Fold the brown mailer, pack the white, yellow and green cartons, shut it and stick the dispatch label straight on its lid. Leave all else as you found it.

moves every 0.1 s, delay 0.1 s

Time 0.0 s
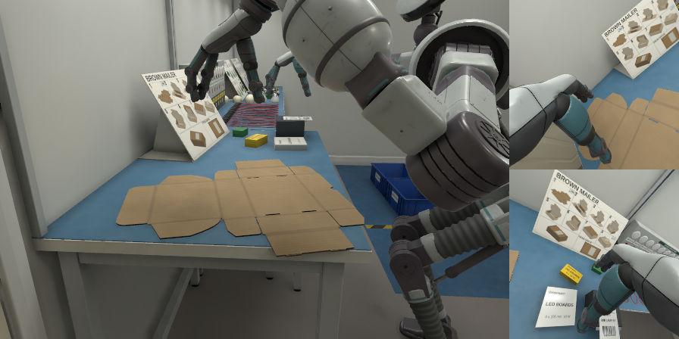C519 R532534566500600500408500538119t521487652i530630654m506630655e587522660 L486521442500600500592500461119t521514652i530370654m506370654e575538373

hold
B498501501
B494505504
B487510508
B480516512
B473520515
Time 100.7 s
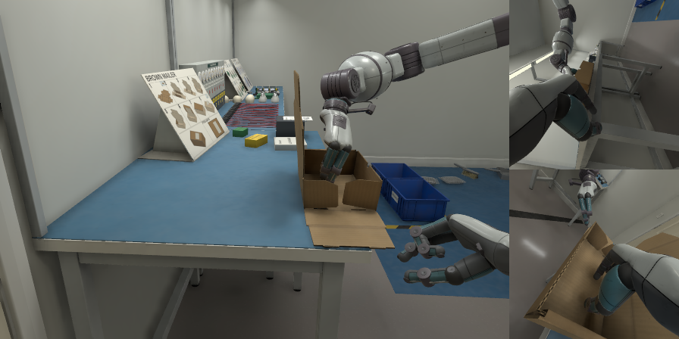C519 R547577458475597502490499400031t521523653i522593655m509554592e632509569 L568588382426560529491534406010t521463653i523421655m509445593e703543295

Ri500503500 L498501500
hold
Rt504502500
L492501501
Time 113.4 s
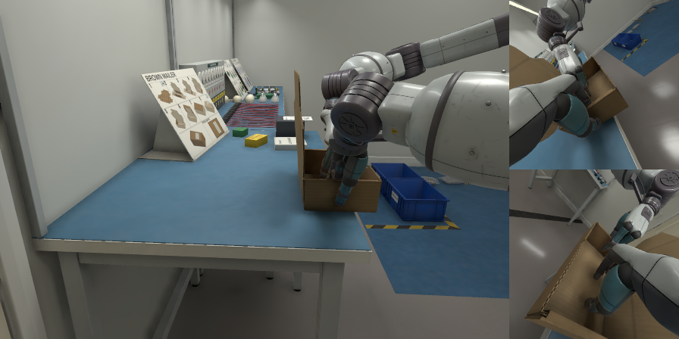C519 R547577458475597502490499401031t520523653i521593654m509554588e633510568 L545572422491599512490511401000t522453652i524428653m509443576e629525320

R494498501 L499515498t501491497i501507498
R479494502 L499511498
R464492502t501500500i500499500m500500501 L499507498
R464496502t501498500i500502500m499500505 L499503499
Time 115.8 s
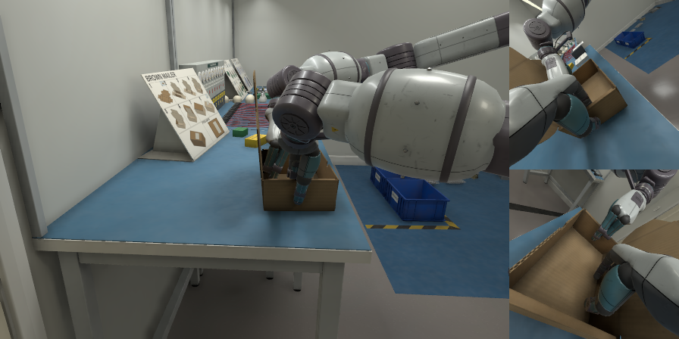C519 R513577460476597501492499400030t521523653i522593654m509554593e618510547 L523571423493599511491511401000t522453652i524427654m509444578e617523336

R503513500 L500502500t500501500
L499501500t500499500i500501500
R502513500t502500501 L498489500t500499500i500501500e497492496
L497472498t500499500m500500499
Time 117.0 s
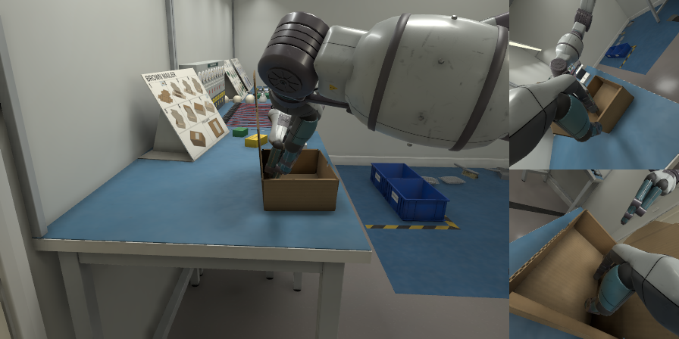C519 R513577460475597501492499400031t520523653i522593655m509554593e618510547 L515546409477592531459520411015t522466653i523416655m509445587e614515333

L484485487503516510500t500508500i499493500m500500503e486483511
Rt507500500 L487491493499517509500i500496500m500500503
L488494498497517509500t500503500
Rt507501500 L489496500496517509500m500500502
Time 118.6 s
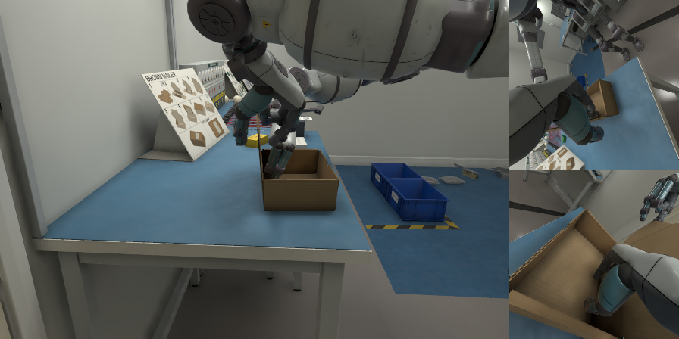C519 R513577460475597501492499400031t521523653i522593655m509554593e618510547 L502536406470584545408487462026t521475653i522410655m509446593e598495354

L501501514502492497500
L503500526503485495500e507514490
L503500526505482493500e509515488
L501498517506482493500
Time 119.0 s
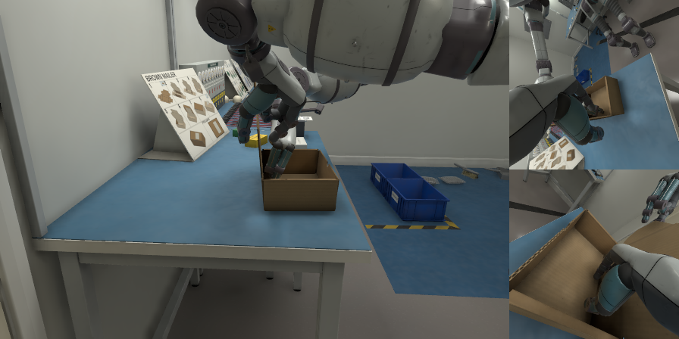C519 R513577460475597501492499400031t521523653i521593655m509554593e618510547 L503535413468585542415494448026t521475653i522410655m509446593e600499351

L499498508507482492500
L499500504508482491500
L498499503508483491500
Rt508500501 L498500502508483491500
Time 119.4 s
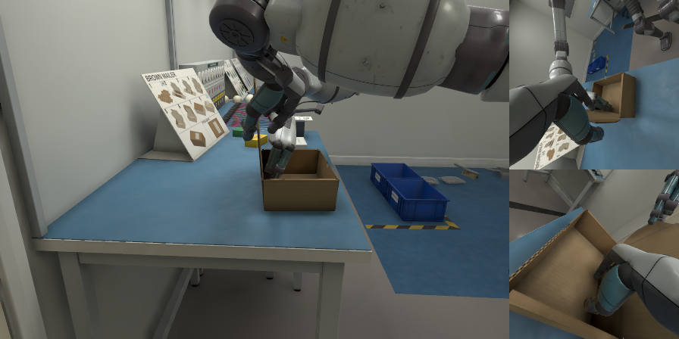C519 R513577460475597502492500400031t522523653i521593655m509554593e618510547 L503534416467585542431509428026t521475653i522410655m509446593e603504347

L498498503508483492500
L498500502507482492500
Rt508500501 L498499502507483492500
L498499501508483491500
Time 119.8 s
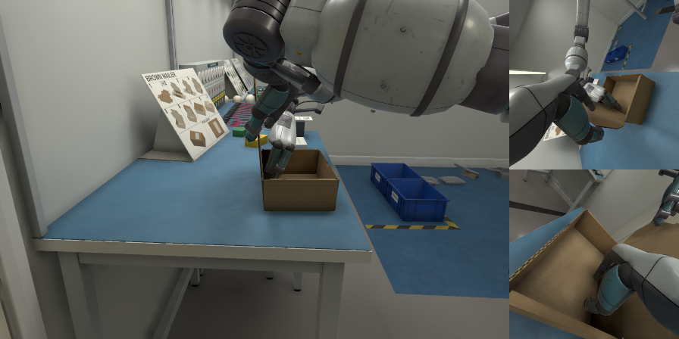C519 R513577460475597502492500400031t522523653i521593655m509554593e618510547 L503533417467585542452523415026t521475653i522410655m509446593e607510342

L499499502508483491500e514513483
L499499502508483492500
L500500501507483492500t500499500
Rt508500500 L500499502507483492500
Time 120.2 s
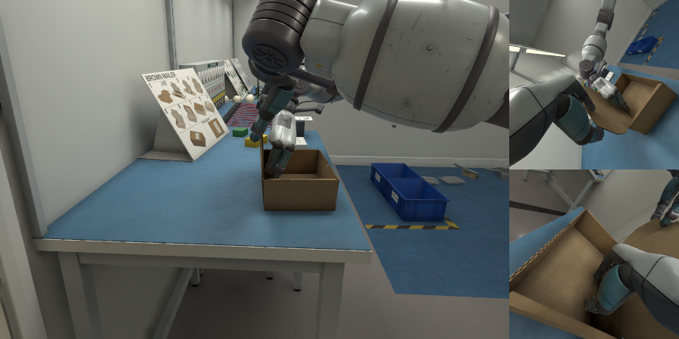C519 R513577460475597502492500400030t522523654i522593655m509554593e618510547 L503532417467585542477536410027t521475653i522410655m509446593e613515336

L500499501507482492500
L500499502508482492500i499500500
Rt507500500 L501499502508483492500t501497500
L502499503508483492500i499499500e516506483
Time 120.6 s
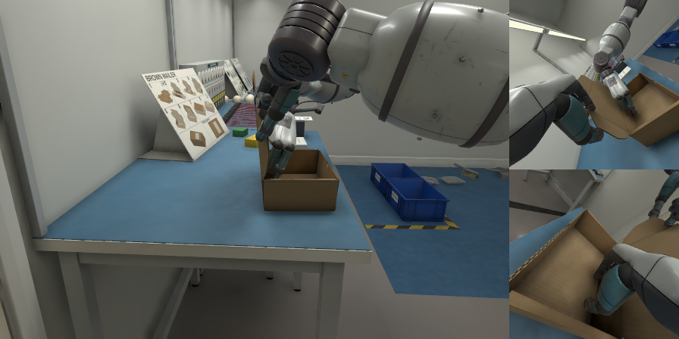C519 R513577460475597502492500400031t522523653i522593655m509554593e618510547 L504531418467585542504546411027t520476654i522410655m509446593e619520329

L502499504507483492500t502497499
L503500505507482492500t502496499
L503500507507482492500
L503500510507483492500t503496500
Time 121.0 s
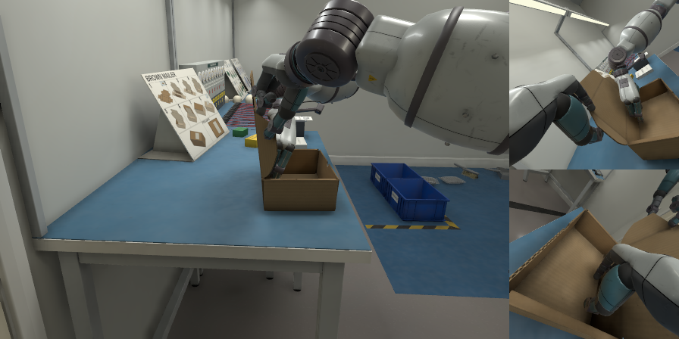C519 R513577460475597502492500400031t522523653i522593655m509554593e618510547 L506530419467585542530552420026t520475653i522410655m509446593e624520323

L503501515507483491500
L503501518507484492500
L501501515504490495500t503497500e502496494
L500502507502496499500
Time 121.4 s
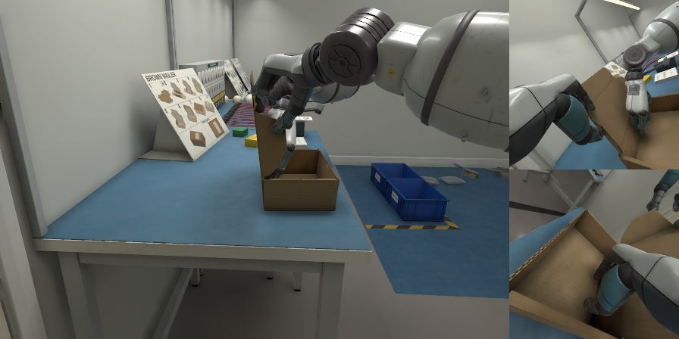C519 R513577460475597502492500400031t522523653i522593655m509554593e618510547 L508529425467584543551554433026t521474653i522410655m509446593e626519319

hold
L498502499500501500500
L496500492497506503500
L496496484495512506500
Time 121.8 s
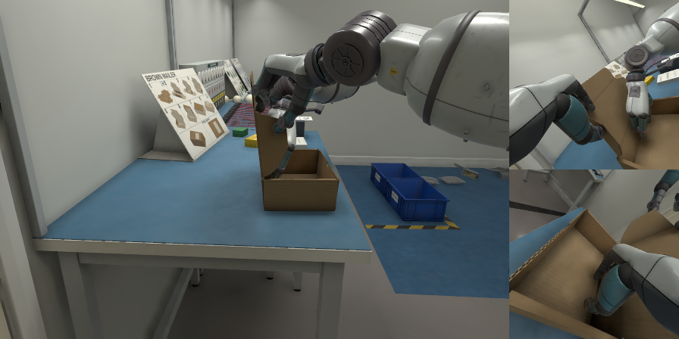C519 R513577460475597502492500400031t522523653i522593655m509554593e618510547 L507529424467584542548554431026t522474653i522409655m509446593e626519319

Rt506500501 L499483478496511504500
R502511500 L503473476497507501500t500499500i500501500
R503494501 L507475477494508499500t499497499i501505499m500500499
R506475502500500498500t506498500i500504500 L510486479490513498500t498499500i500503500m499500500
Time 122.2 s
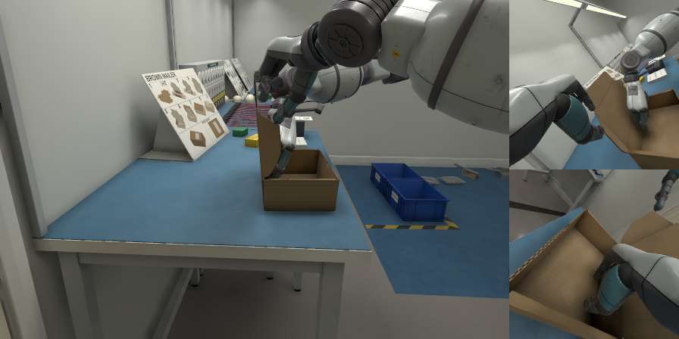C519 R514576460476597502492500400031t524523654i521594655m509554593e618510548 L509520415469586541536551422023t523471653i522411655m509446593e626515316

R508459507499498496500t502497500e500479514 L512494479488516498500t499499500i500502500
R513455514499496494500t496499500i500500499 L514495477487517498500t500496500i501504500m500500498e491478499
R517462523499495492500t495496500i500502500 L516497476487517497500t500499500i500502500m500499500e492478499
R516469529499495492500t496498499i500501500 L516497476487517497500t500498500i500503500
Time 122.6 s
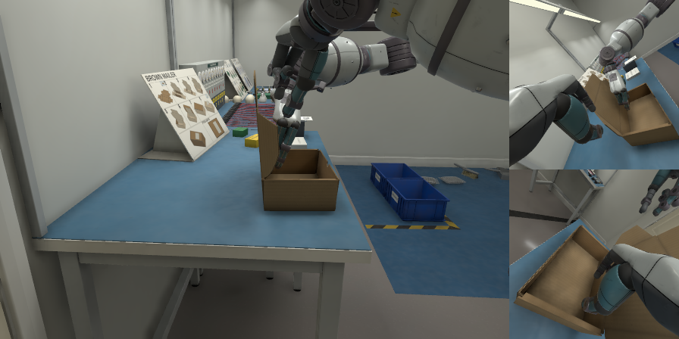C519 R519560465482598501496500400035t524520654i522596654m509554593e619501554 L515518406478592532518536408018t522469653i523415655m508446591e623507316

R515481537500497492500t498495499i500505500 L515499477487517497500t500494499i500507499m500500498
R513490543500499494500t499499500i500501500 L513499479488515497500t500499500i500501500m500500501
R512494546500500495500t499496500i500503500 L508500486492510498500t500497500i501503500m500500501
R511496544500500496500t500494500i500506500e515496523 Lt500502501i500497501m500500502
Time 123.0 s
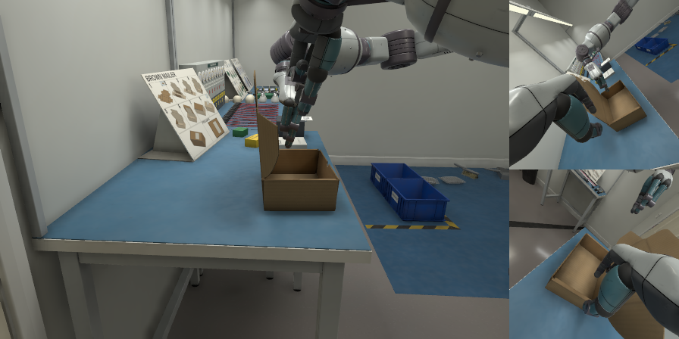C519 R525554482489599500499500400040t522516653i521600654m509554593e624499563 L520517397486596522500522403014t522466653i523418655m508446592e621501316

R507497529t500491500i500509500e508495514 L501501499498501499500
Ri500506500 Li499498500
Ri500503500
L500502499500500499500
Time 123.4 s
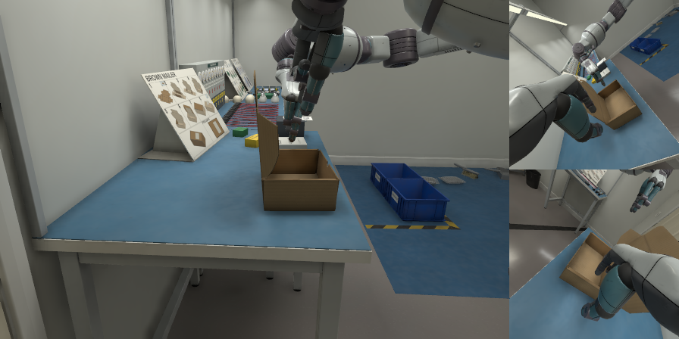C519 R526553489491600500499500400053t522508653i521608654m509554593e627498567 L521517397486597521499521402016t522467653i523416655m508446593e620501316

L500502500
hold
hold
R501501501 L502500501
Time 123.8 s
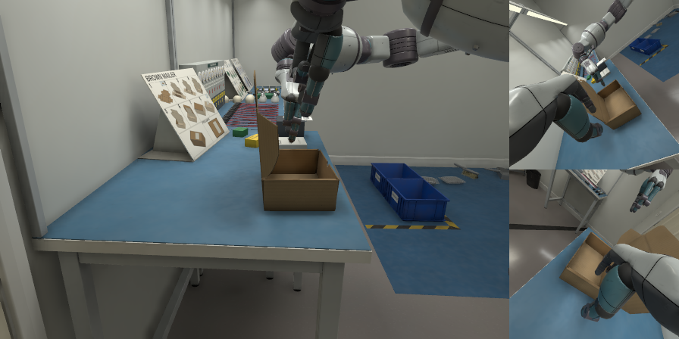C519 R526553489491600500499500400053t522508653i521608654m509554593e627498567 L521518397487597521499521402016t522467653i523416655m508446593e620501316

R501501501 L502500501
hold
hold
Ri500501500
Rt500492500i501510498m499502507
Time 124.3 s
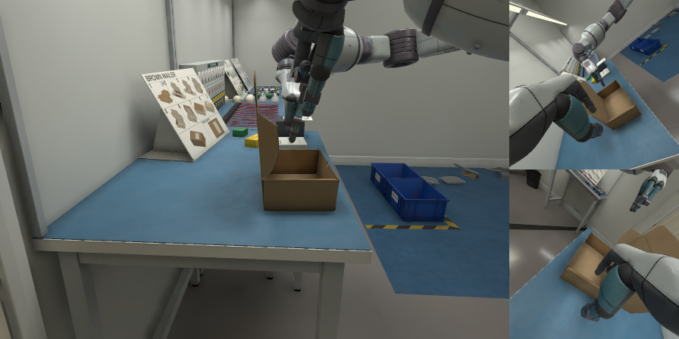C519 R527553489491600500499500400053t522508653i521608654m509554593e627498567 L521518397487597521499521402016t522467653i523416655m508446593e620501316

Rt498476497i503522494m498519530
Rt499463489i506539484m497562545
Rt502461481i507537481m498592530
Rt501473481m499581505
